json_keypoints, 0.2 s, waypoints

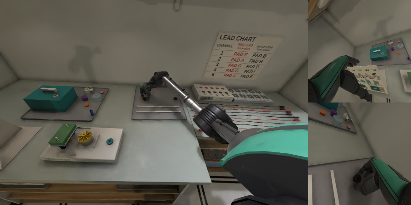R 679 -329 840, 0 0 -100, 96 27 0, 13, tips 15 26 124, 16 63 125, 6 44 69, -10 40 61, -21 39 55. L 590 287 1250, 0 0 -100, -100 -1 0, 96, tips 15 12 123, 21 -106 124, 4 -106 125, -13 -107 122, -28 -104 102. Base. Head -31 33. Camera 131 -45 1308, 65 -43 -63, -50 -86 6
{"right": {"points": [679.1, -329.6, 960.3, 663.6, -333.4, 840.2, 695.1, -324.7, 840.3], "thumb": [15.2, 25.6, 124.0], "index": [15.8, 62.5, 125.5], "middle": [6.4, 43.9, 69.0], "ring": [-9.9, 39.9, 61.1], "little": [-20.8, 39.4, 55.1]}, "left": {"points": [590.8, 286.3, 1370.2, 532.2, 286.1, 1250.5, 648.2, 286.9, 1249.9], "thumb": [15.1, 12.0, 123.1], "index": [21.1, -105.7, 124.2], "middle": [4.0, -106.2, 125.3], "ring": [-12.5, -106.9, 121.5], "little": [-28.1, -104.4, 102.2]}, "base": [0.0, 0.0, 0.000], "head": [-0.533, 0.579]}

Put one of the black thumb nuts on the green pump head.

{"right": {"points": [678.5, -329.1, 966.8, 669.1, -331.2, 846.8, 688.4, -325.8, 846.8], "thumb": [15.2, 30.6, 124.0], "index": [15.8, 57.5, 124.5], "middle": [6.4, 43.9, 66.0], "ring": [-10.0, 40.0, 58.9], "little": [-20.8, 40.4, 53.1]}, "left": {"points": [590.7, 286.3, 1370.2, 532.1, 286.2, 1250.5, 648.1, 286.9, 1249.9]}}
